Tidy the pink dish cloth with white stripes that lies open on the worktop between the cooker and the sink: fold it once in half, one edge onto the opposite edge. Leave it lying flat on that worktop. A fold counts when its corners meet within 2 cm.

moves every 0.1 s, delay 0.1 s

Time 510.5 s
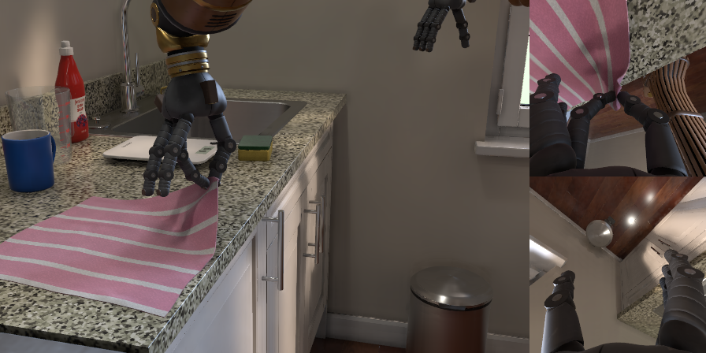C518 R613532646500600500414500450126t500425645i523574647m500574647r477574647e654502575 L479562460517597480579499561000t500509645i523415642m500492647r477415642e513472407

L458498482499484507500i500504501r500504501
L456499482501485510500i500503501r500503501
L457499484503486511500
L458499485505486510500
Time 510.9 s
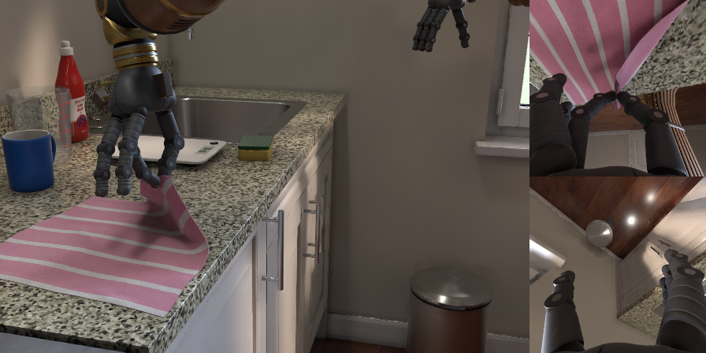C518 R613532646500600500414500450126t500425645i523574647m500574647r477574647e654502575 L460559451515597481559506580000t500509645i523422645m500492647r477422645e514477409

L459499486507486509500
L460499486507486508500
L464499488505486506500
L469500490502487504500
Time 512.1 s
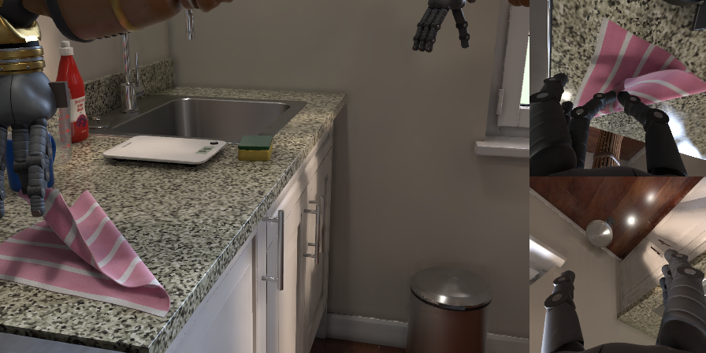C518 R613533646500600500414500450126t500425645i523574647m500574647r477574647e654502575 L427558434504600496490504599000t500509645i523423645m500492647r477423645e509486428

L510498471500483499500
L514497466500484496500
L519495466499489492500
L524491476499499488500
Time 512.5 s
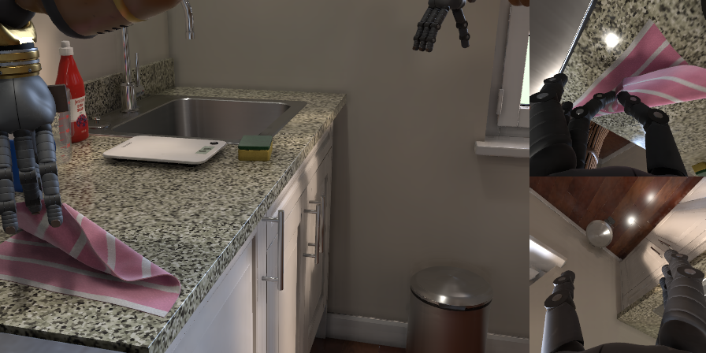C518 R613532646500600500414500450126t500425645i523574647m500574647r477574647e654502575 L431557421507600496465506593000t500509645i523423645m500492647r477423645e511481416

L526490487499505486500
L526490493498506486500
L525491497498505488500
L524491499499504490500
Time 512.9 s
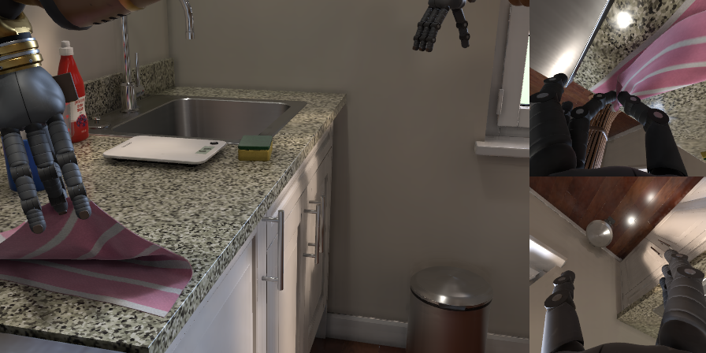C518 R613532646500600500414500450126t500425645i523574647m500574647r477574647e654502575 L442553414525597493469514594000t500509645i523423645m500492647r477423645e511478414

L520493499499503493500
L511496500500501496500
hold
hold
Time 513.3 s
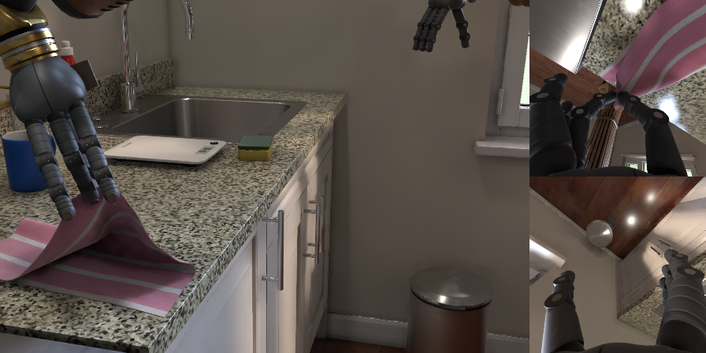C518 R613532645500600500414500450126t500425645i523574647m500574647r477574647e654502575 L450550413535593491475519595000t500509645i523423645m500492647r477423645e512473409

hold
hold
hold
hold
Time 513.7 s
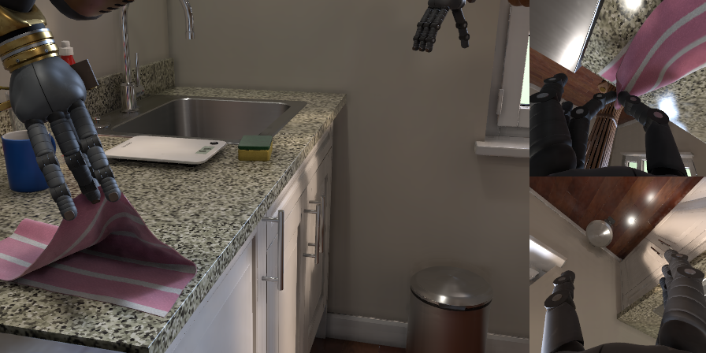C518 R613533646500600500414500450126t500425645i523574647m500574647r477574647e654502575 L450550414535593491475519595000t500509645i523423645m500492647r477423645e512473410

hold
hold
hold
hold
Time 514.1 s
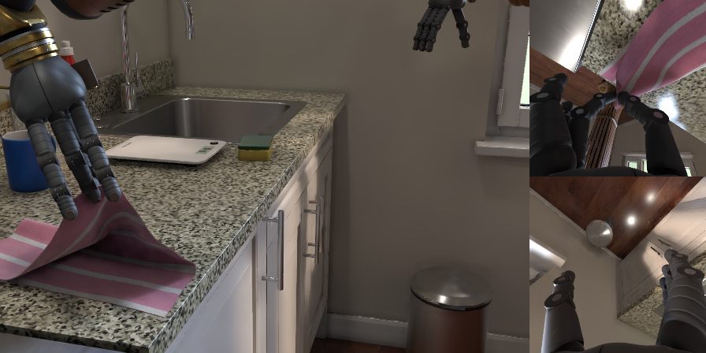C518 R613532646500600500414500450126t500425645i523574647m500574647r477574647e654502575 L451550413535593491475519595000t500509645i523423645m500492647r477423645e512473410

hold
hold
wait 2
L505501499503502497500
L512502497507504494500
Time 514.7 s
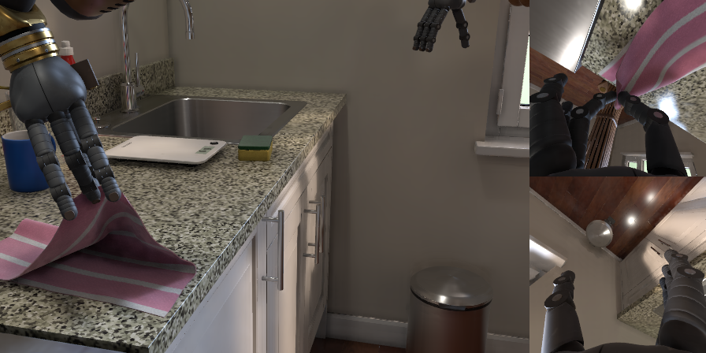C518 R613532646500600500414500450126t500425645i523574647m500574647r477574647e654502575 L450550413535593491475519595000t500509645i523423645m500492647r477423645e512473410

L518506495510504493500
L522510493511504494500
L523521491510502495500
L520531490508499497500
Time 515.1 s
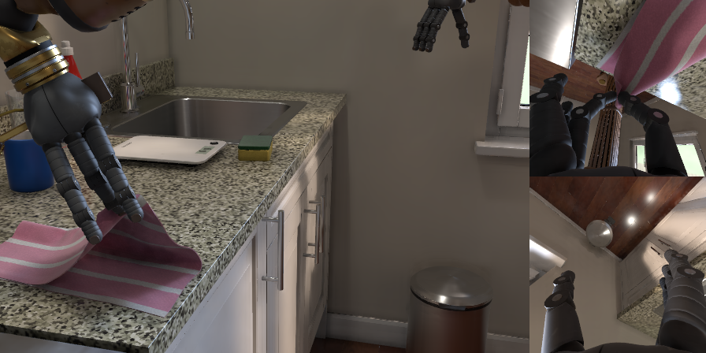C518 R613533646500600500414500450126t500425645i523574647m500574647r477574647e654502575 L458553412543590501482507598000t500509645i523423645m500492647r477423645e513471407

L516533492505499501500
L512529493502499503500
L510524495501499503500
L508521497501499503500
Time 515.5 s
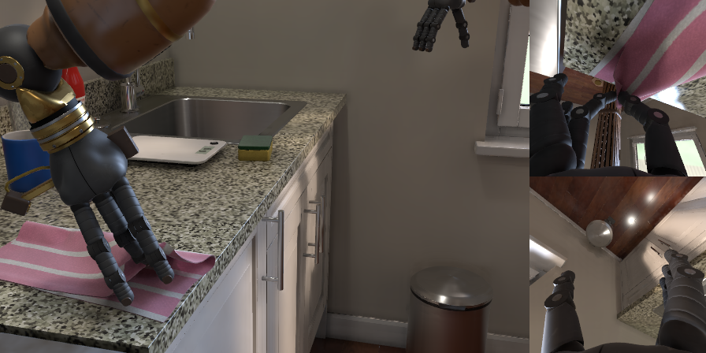C518 R613532646500600500414500450126t500425645i523574647m500574647r477574647e654502575 L465567408544590509481500598000t500509645i523423645m500492647r477423645e516476404

L506516497501499503500
L505514498500498503500
L503508498
hold
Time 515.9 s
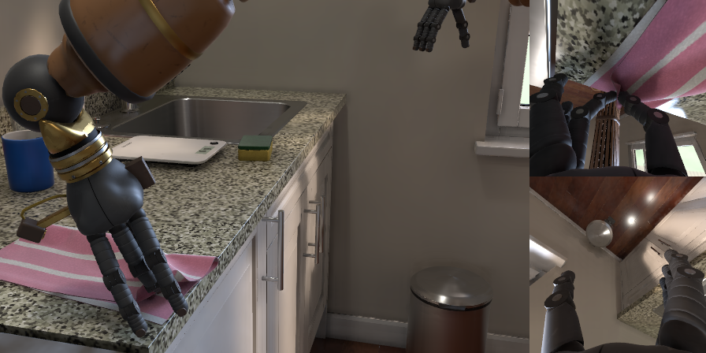C518 R613532646500600500414500450126t500425645i523574647m500574647r477574647e654502575 L468575407539591511479498598000t500509645i523423645m500492647r477423645e518477401

L500500500
L500500500
hold
L500498500
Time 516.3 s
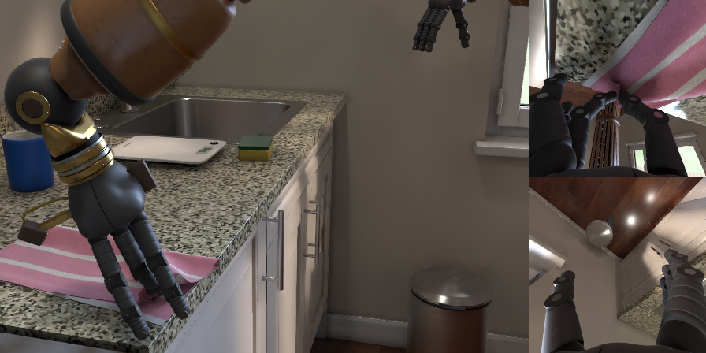C518 R613533646500600500414500450126t500425645i523574647m500574647r477574647e654502575 L468576407539591510479498598000t500509645i523423645m500492647r477423645e518477401

L497492498
L494486496
L494487494
L495493492
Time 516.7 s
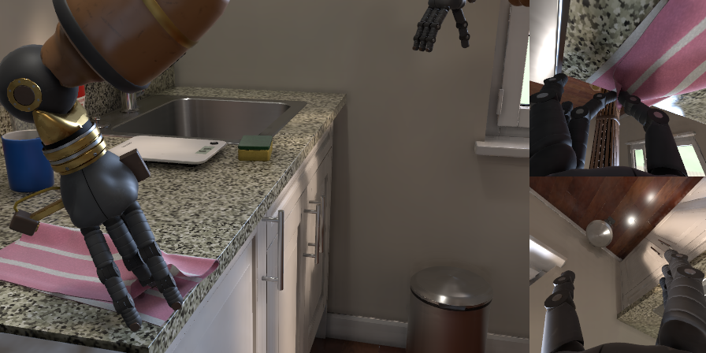C518 R613532646500600500414500450126t500425645i523574647m500574647r477574647e654502575 L466572406539592510479498598000t500509645i523423645m500492647r477423645e517474401

L498501491
L500508493
L501510495
L502510498
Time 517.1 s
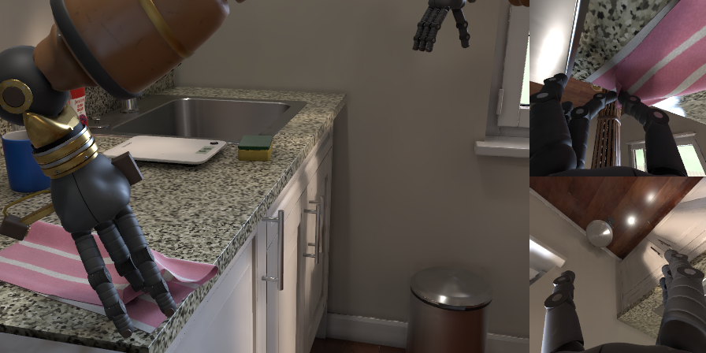C518 R613532646500600500414500450126t500425645i523574647m500574647r477574647e654502575 L465572403539591511479498598000t500509645i523423645m500492647r477423645e518478402

L502506499
hold
hold
hold
Lt500488494i500498499m500519491r500498499
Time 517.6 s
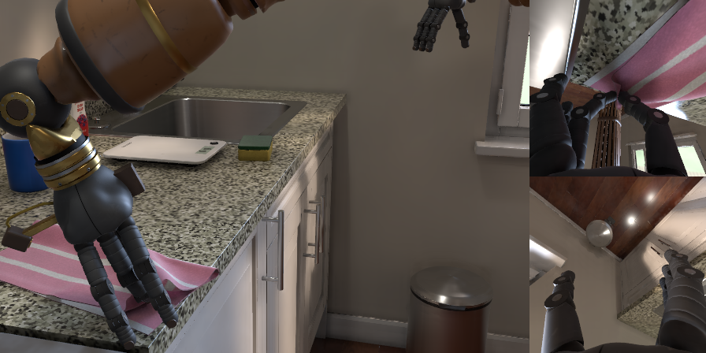C518 R613532646500600500414500450126t500425645i523574647m500574647r477574647e654502575 L466575402539591511479498598000t500509645i523423645m500492647r477423645e519482403

L500500500t500499497i500489495m500506496r500489495
Lt500512499i500481490m500490499r500481490
Lt500517500i500482489m500483500r500482489
Lt500518501i500484488m500481501r500484488
Lt500511501i500491493m500489501r500491493
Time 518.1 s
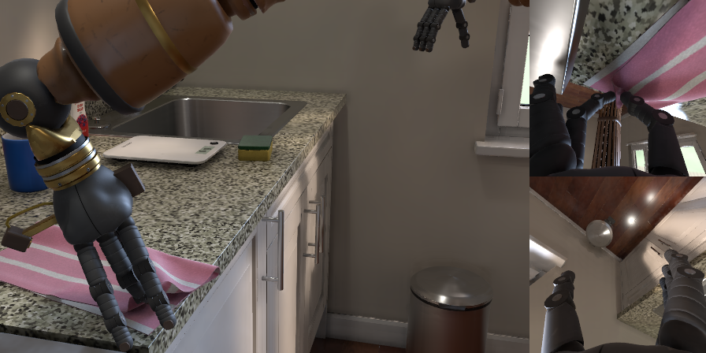C518 R613532646500600500414500450126t500425645i523574647m500574647r477574647e654502575 L466575402539591510479498598012t500516644i523407637m500486646r477407637e519482403

Lt500505500i500494495r500494495
Lt500501500i500498498r500498498
hold
L501500499
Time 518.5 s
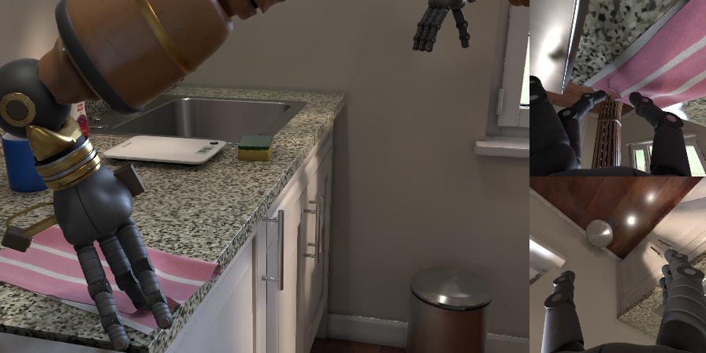C518 R613532646500600500414500450126t500425645i523574647m500574647r477574647e654502575 L466575402539591511479498598033t500526645i523398630m500475647r477398630e519482403

hold
L501500498
L501500496
L501500495
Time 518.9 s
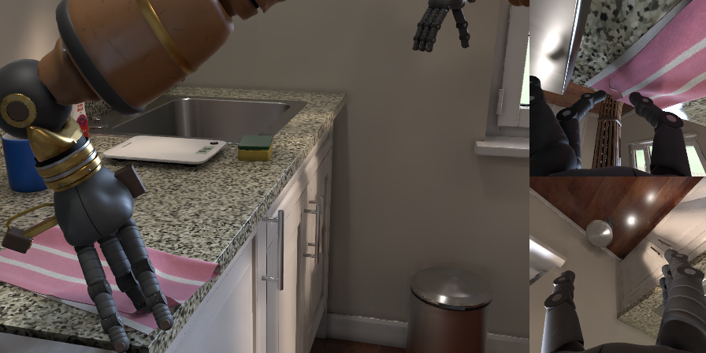C518 R613532646500600500414500450126t500425645i523574647m500574647r477574647e654502575 L466575402539591511479498598033t500526645i523397629m500475647r477397629e519482403

L502500494
L503500492
L503499490
L504500489
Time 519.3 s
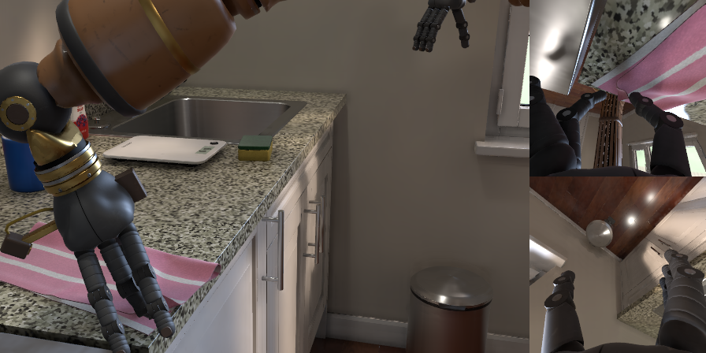C518 R613533646500600500414500450126t500425645i523574647m500574647r477574647e654502575 L467576399539591511479498598033t500526645i523397629m500475647r477397629e519482402

L504500488
L504500487
L504501487
L504502487
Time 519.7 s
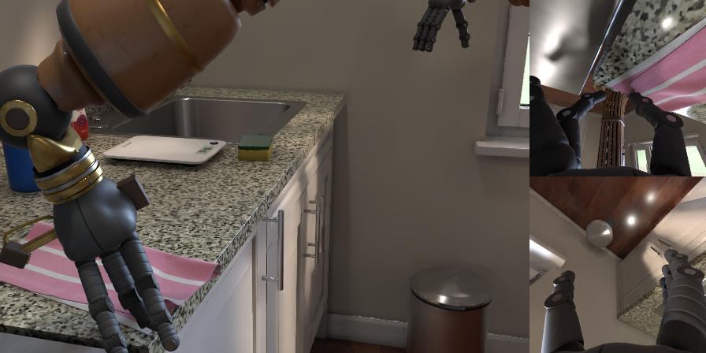C518 R613532646500600500414500450126t500425645i523574647m500574647r477574647e654502575 L469576393539591511479498598033t500526645i523397629m500475647r477397629e520481401

L504502488
L504503490
L503503493
L502503496
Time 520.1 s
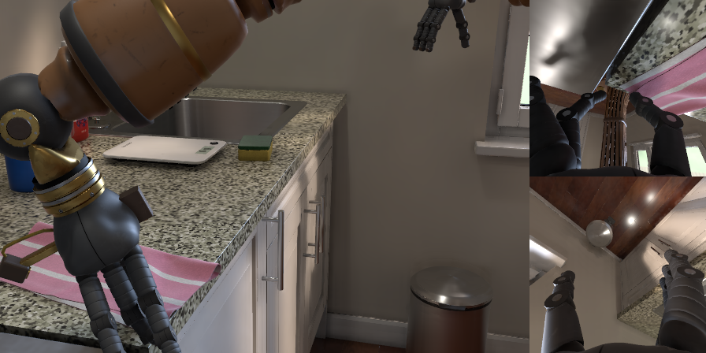C518 R613532646500600500414500450126t500425645i523574647m500574647r477574647e654502575 L471577388539591511479498598033t500526645i523397629m500475647r477397629e521482400

L500502498
L500501499
hold
hold
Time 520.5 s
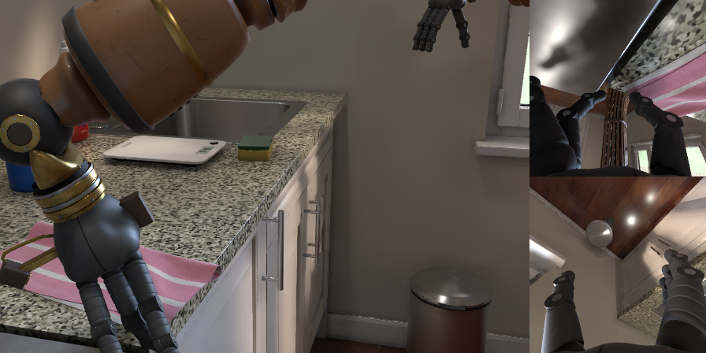C518 R613532646500600500414500450126t500425645i523574647m500574647r477574647e654502575 L471578388539591511479498598033t500526645i523397629m500475647r477397629e521484401

L500492499
L500484499
L499479501501500499500
L497476506502500497500
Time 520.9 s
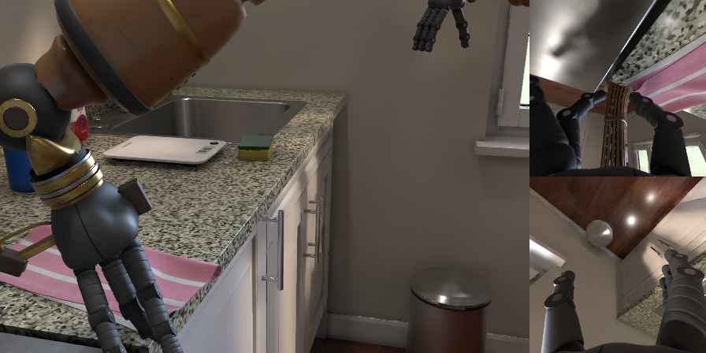C518 R613532645500600500414500450126t500425645i523574647m500574647r477574647e654502575 L471573387539591510479498598033t500526645i523397629m500475647r477397629e520479399

L491474512503500496500
L485478520
L482485524500500500500
L483490523498500503500
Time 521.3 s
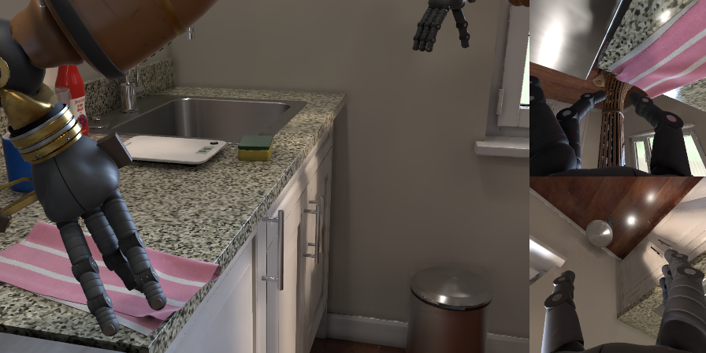C518 R613532646500600500414500450126t500425645i523574647m500574647r477574647e654502575 L465563394542590513479496598033t500526645i523397629m500475647r477397629e517475402

L488495518498500504500
L495498508
R501498498 L500499500500500501500
R498499499
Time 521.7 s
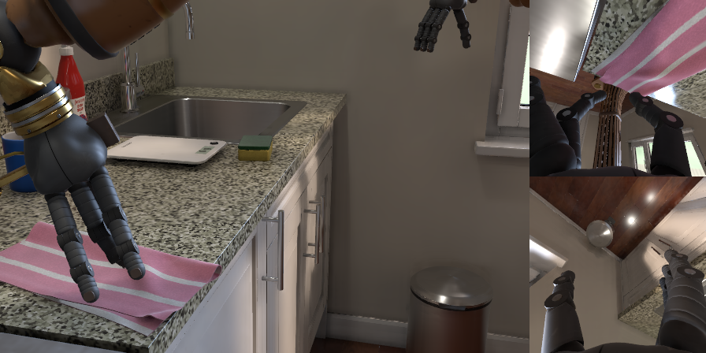C518 R614533646500600500413500450126t500425645i523574647m500574647r477574647e655503575 L461562401539591511479497598033t500526645i523397629m500475647r477397629e515472404

R497500501
L499500500
hold
hold
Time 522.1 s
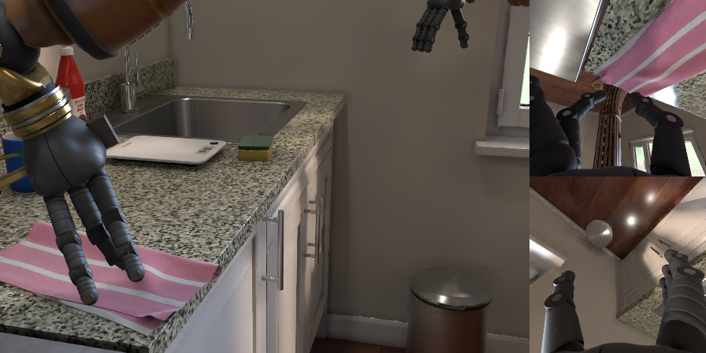C518 R612533646500600500414500449126t500425645i523574647m500574647r477574647e654502575 L461562400539591511479498598033t500526645i523397629m500475647r477397629e515472403

hold
R502499500 L500499503
hold
R501501501 L499499503
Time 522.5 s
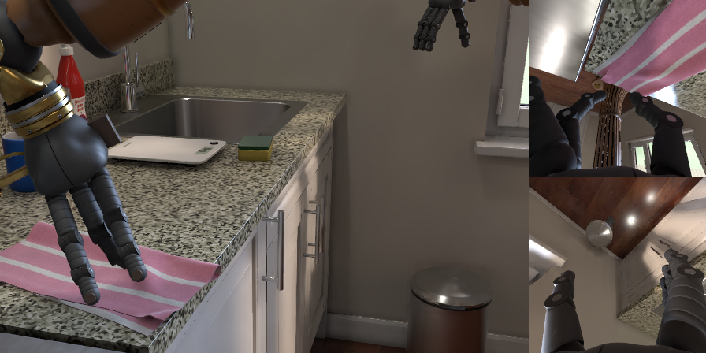C518 R613532645500600500414500450126t500425645i523574647m500574647r477574647e654502575 L461561400539591511479497598033t500526645i523397629m500475647r477397629e515472403

hold
hold
hold
L500500499498497500500t500509500m500491500
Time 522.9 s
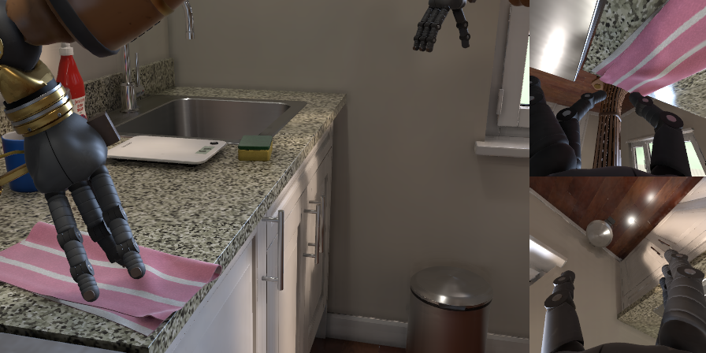C518 R613532646500600500414500450126t500425645i523574647m500574647r477574647e654502575 L461561401539591511479497598033t500526645i523397629m500475647r477397629e515471404

L498501499495494500500t500517500m500483500
L497501500495492499500t500525500m500476500
L497501500497490498500t500529500m500473500
L497502499498489499500t500529499m500472499
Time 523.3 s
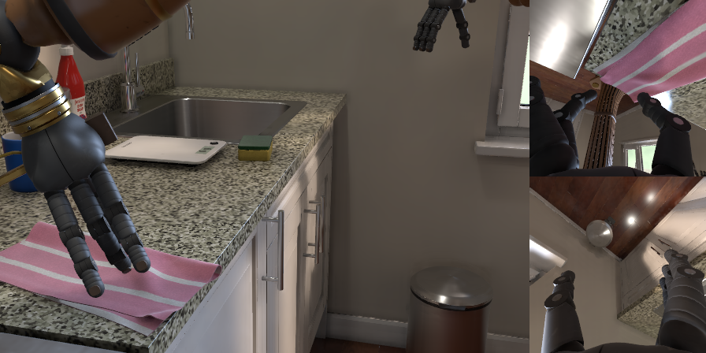C518 R613533646500600500414500450126t500425645i523574647m500574647r477574647e654502575 L460562401539592509470503595068t500543646i523397629m500457647r477397629e515473404

L497503499497488501500t500519499m500480499
L497503499497488502500t500512499
L498503499497489503500t500508499
L497503499497489503500
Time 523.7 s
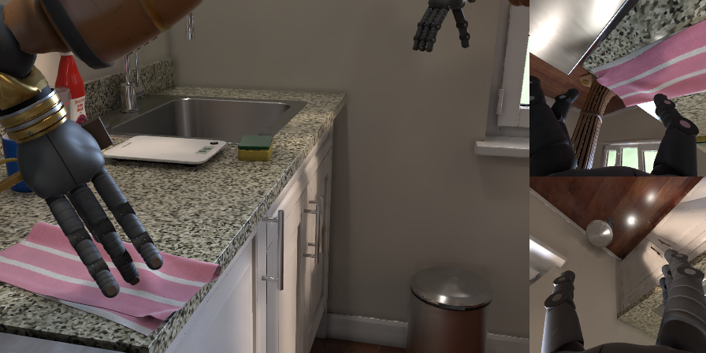C518 R613532645500600500414500450126t500425645i523574647m500574647r477574647e654502575 L458563401536593513453506588114t500565645i523397629m500434646r477397629e516476405

L497504500497489503500t500503500
L497505500498488503500t500501500
L497506499498488503500
L497508499498489503500
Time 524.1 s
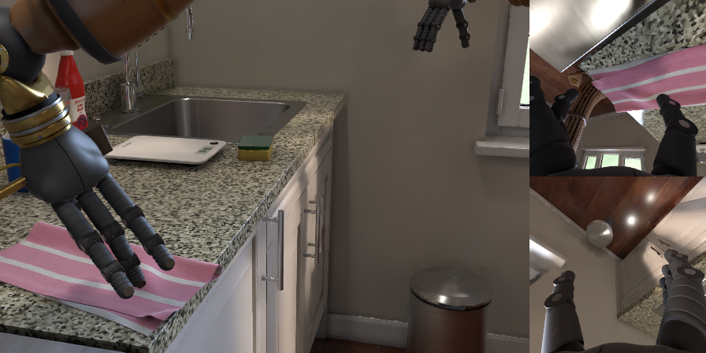C518 R613532646500600500414500450126t500425645i523574647m500574647r477574647e654502575 L457565401529595514438508578118t500569645i523397629m500433646r477397629e516472403

L497509500499489503500
L497509500501489504500
L498509499502490504500
L498509499501492504500
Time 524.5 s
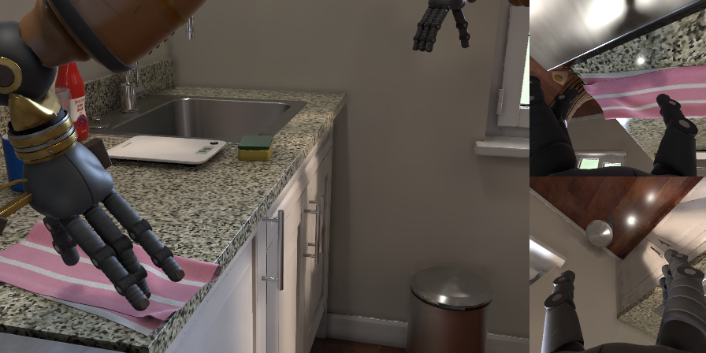C518 R613532646500600500414500450126t500425645i523574647m500574647r477574647e654502575 L455569400521596518425504566118t500569645i523397629m500433646r477397629e516471402

L498509499500493504500
L498507499499494505500
L499505500499496504500
L501503500499498502500
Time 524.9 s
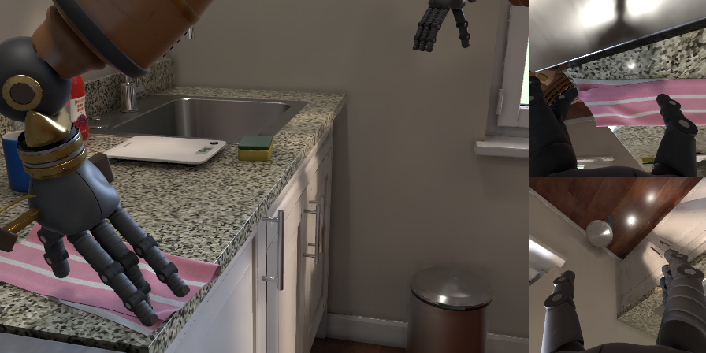C518 R613532645500600500414500450126t500425645i523574647m500574647r477574647e654502575 L454573400513597519419500558118t500569645i523397629m500433646r477397629e516468401

hold
hold
hold
hold
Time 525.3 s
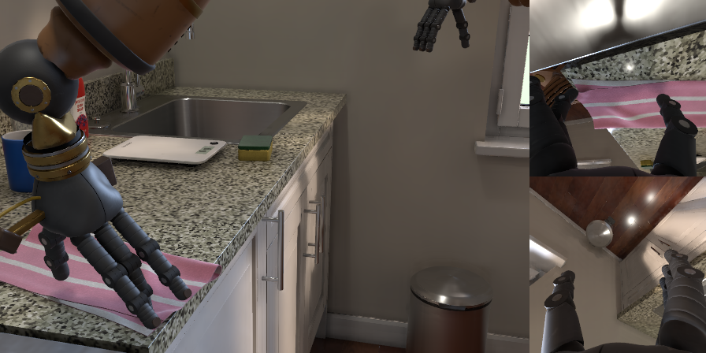C518 R613532645500600500414500450126t500425645i523574647m500574647r477574647e654502575 L454574400512597519418499557118t500569645i523397629m500433646r477397629e515466402

hold
L500500499
L500500498
hold
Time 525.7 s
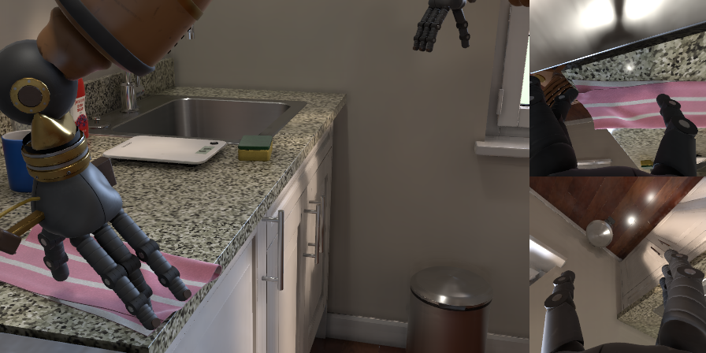C518 R613533646500600500414500450126t500425645i523574647m500574647r477574647e654502575 L454574400512597519418499557118t500569645i523397629m500433646r477397629e516466401

hold
hold
L500503500
L500508501
L499509501
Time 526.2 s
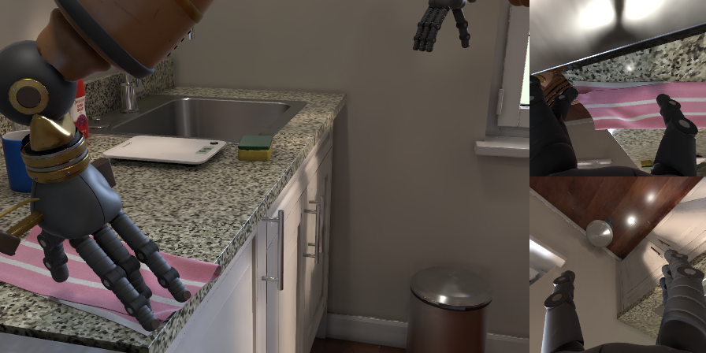C518 R613532646500600500414500450126t500425645i523574647m500574647r477574647e654502575 L454574400512597519418499557118t500569645i523397629m500433646r477397629e517468400

L500506500
L500503500
hold
hold
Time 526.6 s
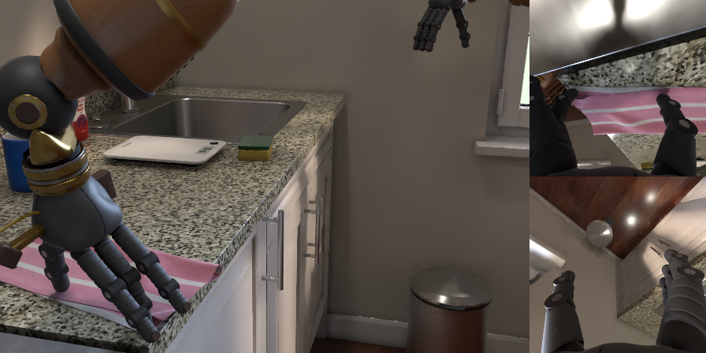C518 R613532645500600500414500450126t500425645i523574647m500574647r477574647e654502575 L454577400512597519418499557118t500569645i523397629m500433646r477397629e519474399

hold
hold
L501501499
L501502500
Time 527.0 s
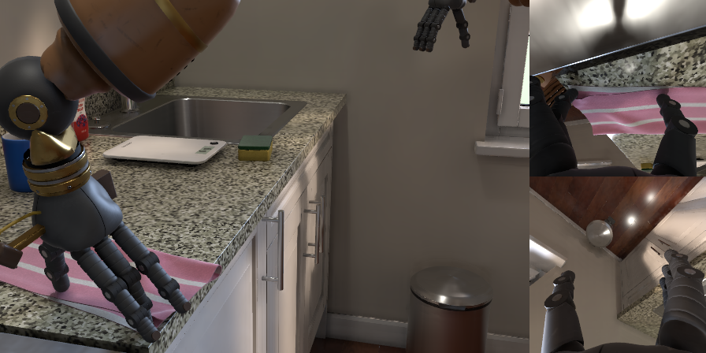C518 R613532646500600500414500450126t500425645i523574647m500574647r477574647e654502575 L454577400512597519418499557118t500569645i523397629m500433646r477397629e519474399

L501503501
L500503501
L500504501
L501503500500500500500m500501501
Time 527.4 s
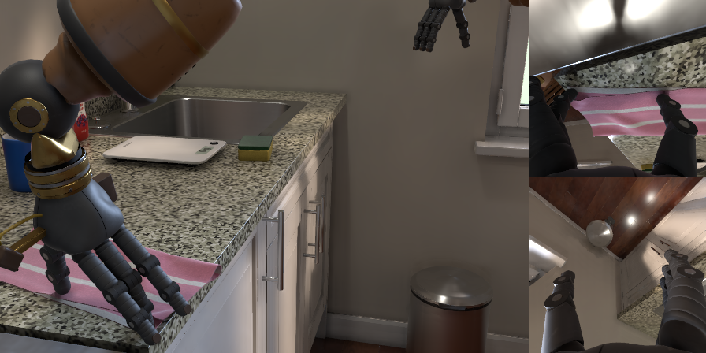C518 R613532646500600500414500450126t500425645i523574647m500574647r477574647e654502575 L454578400512597519418499557119t500569645i523397629m500432646r477397629e519476399

hold
Lm500502501
Lt500499500m500502501
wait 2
L501504501500502500500t500504500m500497501
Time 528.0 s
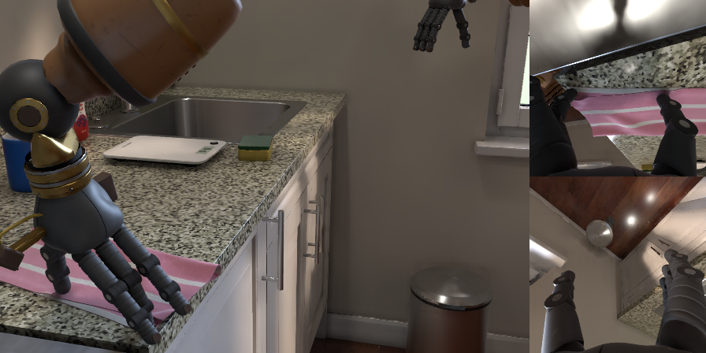C518 R614533646500600500414500450126t500425645i523574647m500574647r477574647e654502575 L454578400512597519418499557119t500569645i523397629m500432646r477397629e519476399

L500503503500504500500t500505500
L501503503501505500500t500505500m500496501
L501503503501505501500t500504500
L501503502501504501500
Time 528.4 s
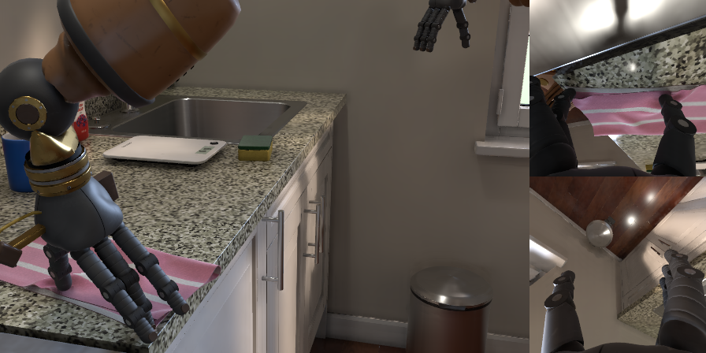C518 R614533646500600500414500450126t500425645i523574647m500574647r477574647e654502575 L454578402514597518421500561126t500573645i523397629m500429647r477397629e519477400

L500503501
L500503500t500499501
Lt500493502i500502502m500509503r500502502
Lt500488504i500506505m500517505r500506505
